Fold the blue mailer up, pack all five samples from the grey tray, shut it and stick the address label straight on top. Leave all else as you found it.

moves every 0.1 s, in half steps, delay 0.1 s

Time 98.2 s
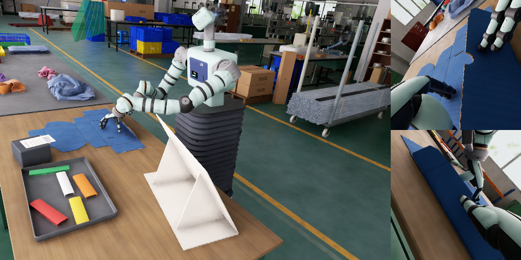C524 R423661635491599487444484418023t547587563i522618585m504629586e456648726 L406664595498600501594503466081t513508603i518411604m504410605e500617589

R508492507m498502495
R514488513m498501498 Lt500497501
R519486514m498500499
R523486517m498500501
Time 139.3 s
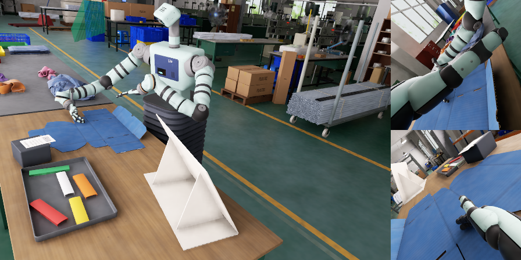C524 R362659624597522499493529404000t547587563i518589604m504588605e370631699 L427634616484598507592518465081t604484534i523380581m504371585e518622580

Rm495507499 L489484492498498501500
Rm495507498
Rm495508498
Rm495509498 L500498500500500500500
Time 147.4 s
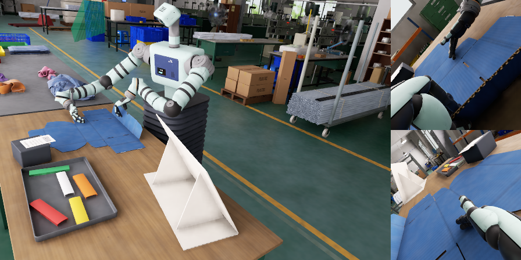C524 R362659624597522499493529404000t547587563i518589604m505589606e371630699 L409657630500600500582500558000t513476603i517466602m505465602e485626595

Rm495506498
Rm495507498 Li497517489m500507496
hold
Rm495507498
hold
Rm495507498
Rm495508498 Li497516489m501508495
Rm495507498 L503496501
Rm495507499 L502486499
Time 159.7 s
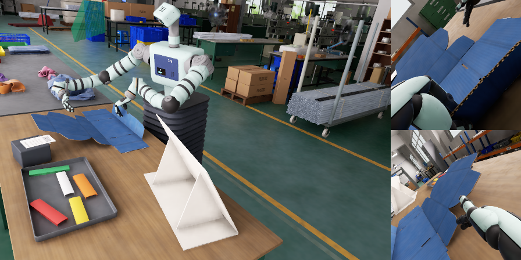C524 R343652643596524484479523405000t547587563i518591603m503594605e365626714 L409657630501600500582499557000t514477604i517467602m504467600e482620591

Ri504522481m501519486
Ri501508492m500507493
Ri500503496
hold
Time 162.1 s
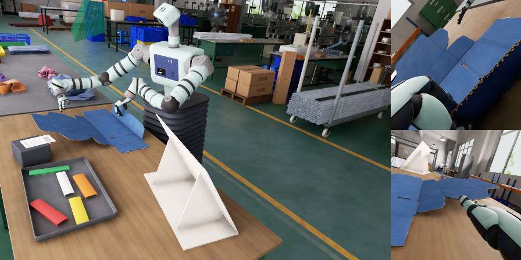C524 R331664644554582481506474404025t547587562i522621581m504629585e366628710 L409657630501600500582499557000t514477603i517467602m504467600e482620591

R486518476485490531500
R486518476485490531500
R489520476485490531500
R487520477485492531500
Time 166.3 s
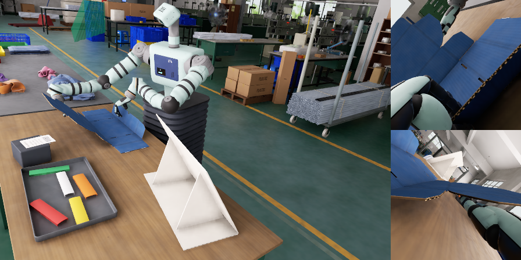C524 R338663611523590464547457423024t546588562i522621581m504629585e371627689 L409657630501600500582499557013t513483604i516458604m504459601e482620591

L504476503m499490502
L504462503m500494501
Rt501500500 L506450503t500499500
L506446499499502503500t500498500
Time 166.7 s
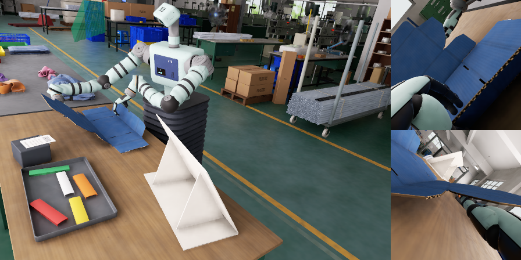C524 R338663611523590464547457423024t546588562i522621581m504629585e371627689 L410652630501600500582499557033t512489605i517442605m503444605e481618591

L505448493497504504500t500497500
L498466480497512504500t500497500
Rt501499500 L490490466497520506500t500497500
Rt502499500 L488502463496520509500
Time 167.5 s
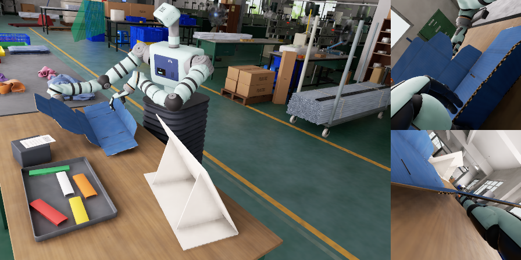C524 R338663611523590464547457423025t546587563i522621581m504629585e371627689 L407644621494600497590507542030t513485605i517442605m504443605e487614584

Rt501500500
Lt500497499
Rt502499500 L505498502t500499500i500504500m500504500
Rt503499500 L506498503
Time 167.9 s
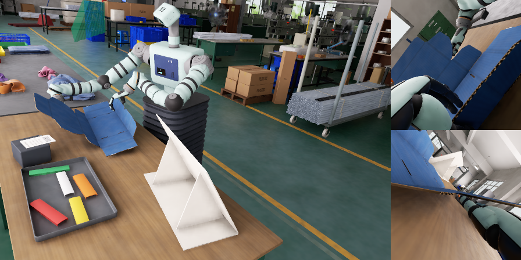C524 R338663612523590464547457423025t546587563i522621581m504629585e371627689 L407644621494600497590507542029t513484604i517442605m504443605e487614584

L507500505i500504500m500504500
Rt501500499 L510500506i500505500m500504500
Rt501500499 L512500505m500504500
Rt500500499 L512500505i500505500m500504500
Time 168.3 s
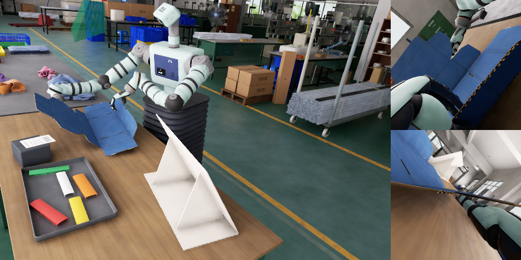C524 R338663611523590464547457423025t548587563i522621581m504629585e371627689 L408645622494600497590507542024t513484605i517448605m504448605e487615584

Rt500500499 L510498506i500505500m500504500
L506498503i500505500m500504500
L505502504i500505500m500504500
Rt500501500 L506504506502498499500i500505500m500504500
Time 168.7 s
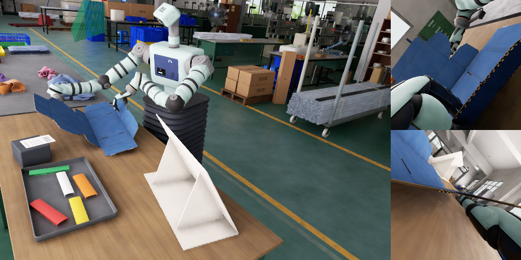C524 R338663611523590464547457423025t548587562i522621581m504629585e371627689 L410645623494600497590507542019t513484605i517453605m504453605e488615584

Rt499501500 L504508507503496496500i500504500m500505500
Rt498501500 L502514508503494494500t500494499i500502499m500501500
Rt499500500 L501516511503494494500t500487498i500505497m500501499
L501516513503494494500t501481495i499509495m500502497
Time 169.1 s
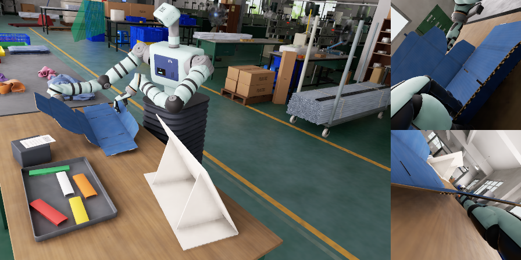C524 R338663611523590464547457423024t546588562i522621581m504629585e371627689 L410648625497600499589503545012t513482604i517458605m504457605e487617585

L502516512503494494500t502480494i499511494m500504497e489502509
Rt501500500 L502516512503494494500t501487496i499512494
Rt502499500 L501516511503494494500t501489497i499514494m500505499
Rt501500500 L501514511503494494500
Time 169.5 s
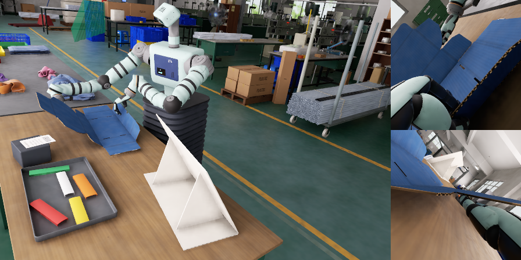C524 R338663612523590464548457423025t547587562i522621581m504629585e371627689 L410653627502600501587498550000t513472602i517460604m503459603e485618588

Rt499500500 L503512510504494495500t501487496i499514494
L502510508503496496500t501485496m501504499
L503504505t501484495
Rt500500499
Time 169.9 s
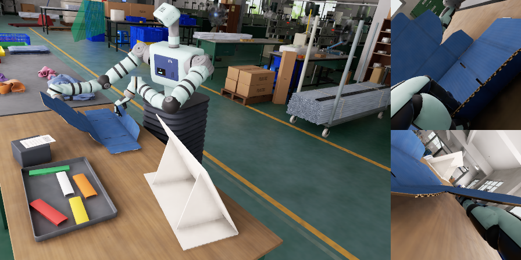C524 R338663611523590464547457423025t546587563i522621581m504629585e371627689 L410656629505600503585494553000t513473603i517461604m504460604e483620590

Rt500501500 L503498501502500499500i499514493m500505497
Rt499501500
Rt499501500
hold
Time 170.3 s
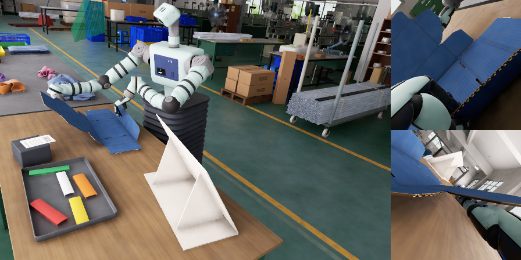C524 R338663611523590464547457423025t546587563i522621581m504629585e371627689 L410656629506600504585493553000t513473603i517462604m504461604e483620590

Rt500500499 L503498501t503475489i498519489m501508495
L503502501t504473488i498520488m501509495
R506490506500504500500t501500500 L503504501t504471487i497521487m501511494
R509484516500508500500 L503504501
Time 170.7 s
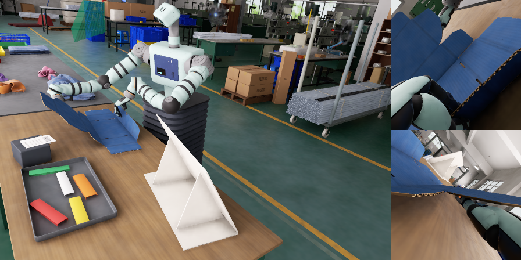C524 R338663612523590464547457423024t545588562i522621581m504629585e371627689 L410656629506600504585493553000t513473603i517462604m503461603e483620590

R519478517 L503504501
R530472508497500499500
R539470501497494499500t501500500
R542472497500490500500t502499500
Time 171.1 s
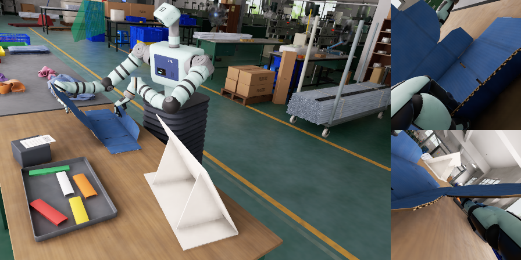C524 R342658614522590462545457422024t546588563i522621581m504629585e373632695 L410656629505600503585494553000t513473604i518463604m504462604e483620590

R543474499502488499500
R547476501502488499500
R547482510504490503500t500500499
R547488517506494503500t501500499 L503504501
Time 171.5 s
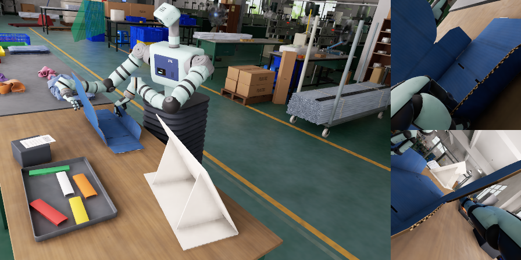C524 R352653614524591466552458425025t546587563i522621581m504629585e375634698 L410657629506600504585493553000t513473604i517463604m504463603e483620590

R546494520507496505500
R543498519508496507500t501500500 Lt504470486i497519489
R541504520510498506500
R541510523511500508500t501500500
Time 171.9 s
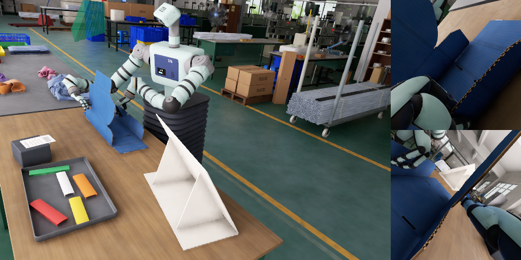C524 R361653619521594472555465425024t545588562i522621581m504629585e377638704 L410657629506600504585493553000t513473604i517464603m504464603e483620590

R533510523508500507500t504499500
R523508517507500505500
R513504511
R506500503501500502500t505498500
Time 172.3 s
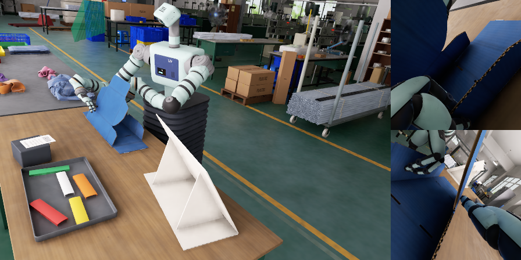C524 R367655623517596478556472422024t545588562i522621581m504629585e379640710 L410657629506600504585493553000t513473604i517464603m504464603e483620591

R503498501
hold
Lt503470487i497516490
Lt501485495i499508496m500504498
Rt505498501 Lt500501500i499500500m500499500
Li500499500
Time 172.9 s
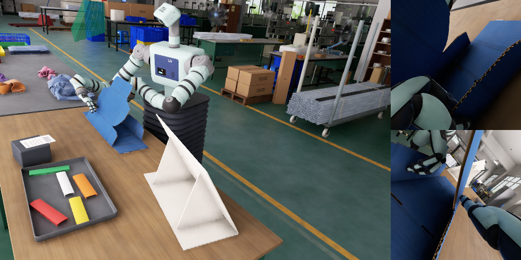C524 R367655624516596478556473422024t546588562i522621581m504629585e379640710 L410657629506600504585493553000t513474604i517463604m504464603e483620591

Lt500501500i500499501m500498500
Rt505497500 Lt500501500i500498501m500497501
Rt503498501 Lt500502499i500496501m500496500
Lt500507500i500484502m500486502
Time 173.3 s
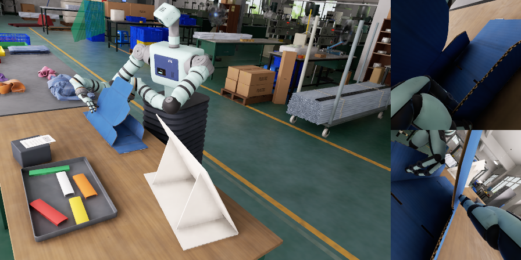C524 R367655624517596478556472422025t548587562i522621581m504629585e379640710 L410657629506600504585493553003t513477604i517462604m504462603e483620591

Rt500500501 Lt500513500i501478501m500481502
Rt503499500 Lt500519500i501474501m500480502
Rt502499500 Lt500524498i501477499m500481501
Rt502499500 Lt499526496i500480499m500479500
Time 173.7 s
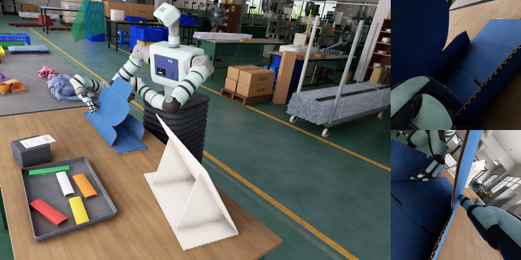C524 R367655624517596478556472422025t548587563i522621581m504629585e379640710 L410657629506600504585493553033t513489604i517443606m504444605e483621591

Lt500526493i500481499m500478500
Rt501499500 Lt497520493i500485500m500478500
Lt500512495i500490500m500484500
Lt500504498i500493499
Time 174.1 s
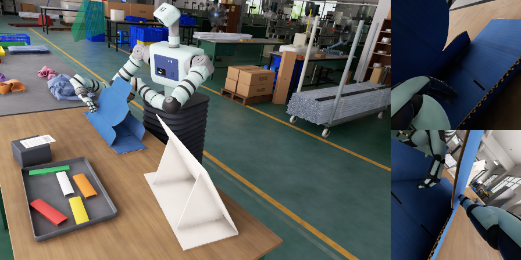C524 R367655624517596478556472422025t548587562i522621581m504629585e379640710 L410657629506600504585493553081t513520599i518418605m504419606e483620591

Lt503499501
Rt501500501 Lt503495502
Lt503492504
Lt502490505
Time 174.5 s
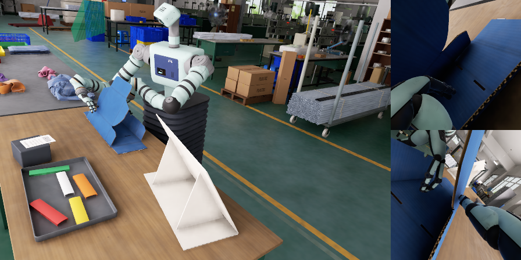C524 R367655624517596478556472422025t548587562i522621581m504629585e379640710 L410657629506600504585493553081t514524597i518411604m504410606e483620591

Lt501490504
Rt501499500 Lt501491504
Lt501491503
Lt500491502
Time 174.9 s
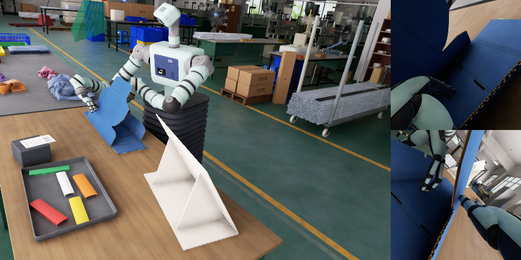C524 R367655624517596478556472422025t547587563i522621581m504629585e379640710 L410657629506600504585493553081t515514602i518411604m504410606e483620591

Rt501500500 Lt499491502
hold
Rt503499500 Lt499495501
Rt501499500
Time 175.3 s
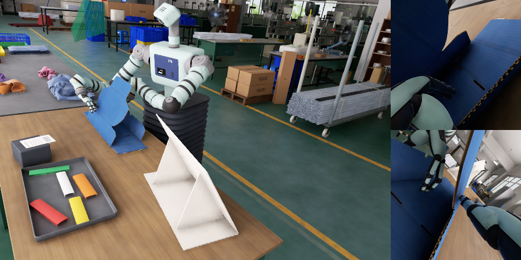C524 R367655624517596478556472422025t546588562i522621581m504629585e379640710 L410657629506600504585493553081t515506604i518411604m504410606e483620591

hold
Lt500498500
Rt503499501
Rt504498501 Lt500499500
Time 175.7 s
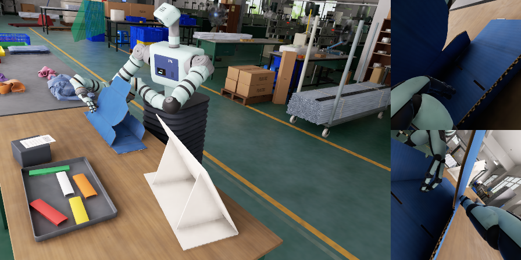C524 R367655624517596478556472422025t546587562i522621581m504629585e379640710 L410657629506600504585493553081t514504604i518411604m504410606e483620591

hold
Rt501499500 Lt500501499
Lt500502499
Lt500502499
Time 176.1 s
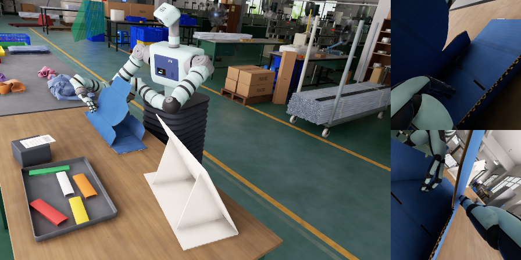C524 R367655624517596478556472422025t547587562i522621581m504629585e379640710 L410657629506600504585493553081t514504604i518411604m504410606e483620591

Rt504498500
hold
Rt501499500
Rt500500501
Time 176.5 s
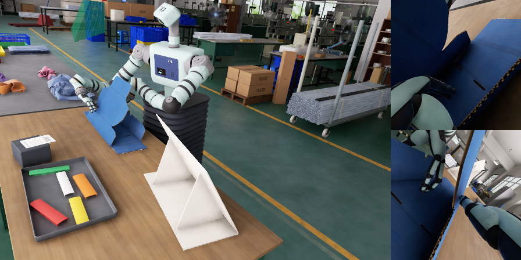C524 R367655624517596478556472422026t547586562i522621581m504629585e379640710 L410657629506600504585493553081t514507603i518411604m504410606e483620591

Rt498501501
Rt497501501
Rt496501500
Rt498500500
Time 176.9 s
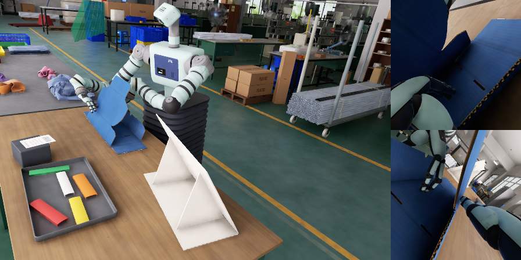C524 R367655624517596478556472422024t544588563i522621581m504629585e379640710 L410657629506600504585493553081t514507602i518411604m504410606e483620591

hold
Rt502499500
Rt502500500
Rt503499500
Rt503500500
Rt502500500 Lt499499500
hold
Rt499500500
hold
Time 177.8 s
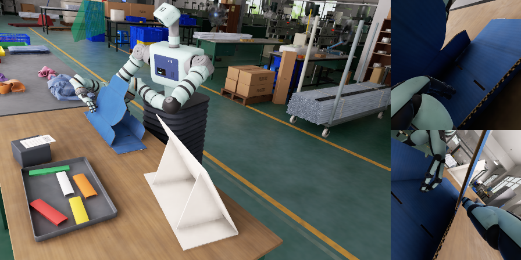C524 R367655624517596478556472422023t541589562i522621581m504629585e379640710 L410657629506600504585493553081t514506602i518411604m504410606e483620591

Rt500499500
Rt501500500
Rt502499500
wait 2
Rt503500501
Rt505499501
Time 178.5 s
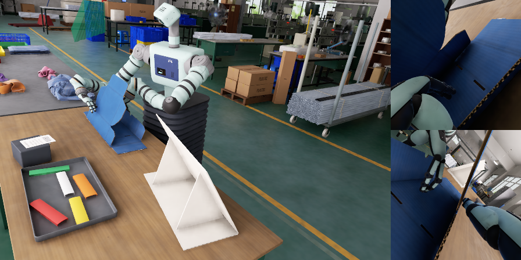C524 R367655624517596478556472422023t539589562i522621581m504629585e379640710 L410657629506600504585493553081t513506602i518411604m504410606e483620591

Rt503499501
Rt501499500
hold
hold
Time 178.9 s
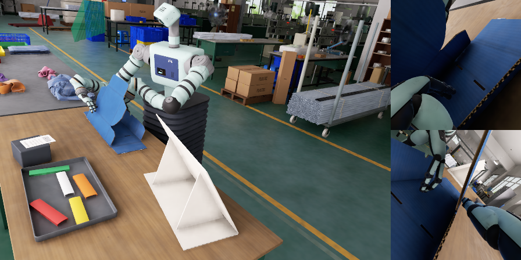C524 R367655624517596478556472422023t540589562i522621581m504629585e379640710 L410657629506600504585493553081t513506602i518411604m504410606e483620591

Rt501500500
Rt502499500
Rt501500500
hold
Rt503499500
Rt501500500
Rt502499500
hold
L513490507497500504500
L527476515494500510500
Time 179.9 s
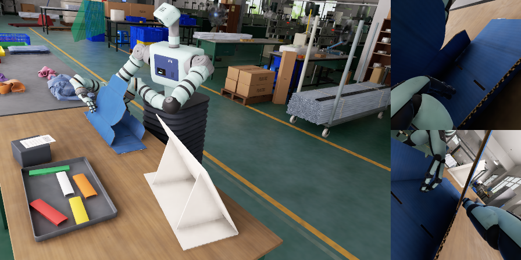C524 R367655624517596478556472422023t540589562i522621581m504629585e379640710 L410657629506600504585493553081t513506602i518411604m504410606e483620591

Rt504499501 L535458513493504513500
Rt503499501 L535440501494510510500t500503501
Rt504499501 L539444480495514507500
Rt501500500 L549464456495516507500t500503501
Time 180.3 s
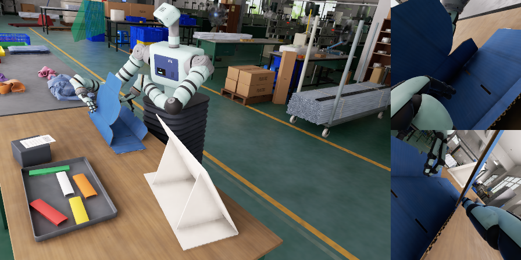C524 R367655624517596478556472422024t542588562i522621581m504629585e379640710 L416649631498600499587502550081t513507603i518411604m504410606e487620588

Rt501500500 L556480441497516506500t500502500
Rt502500500 L556486436498514505500e596470451
Rt502500500 L556490436497514504500
Rt503500500 L555494439497514504500
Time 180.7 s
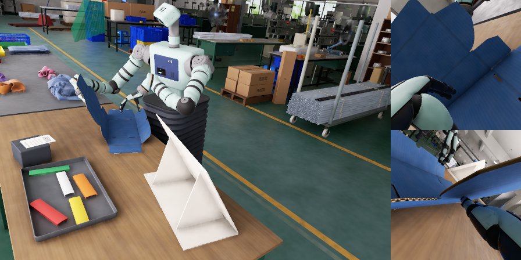C524 R367656624516596478556472422024t544588563i522621581m504629585e379640710 L427644619492600497592509539081t513510603i518411604m504410606e504615577

L552496437497512504500
L547496432499510503500
Rt501500500 L548496430501510502500
L549498431499510503500
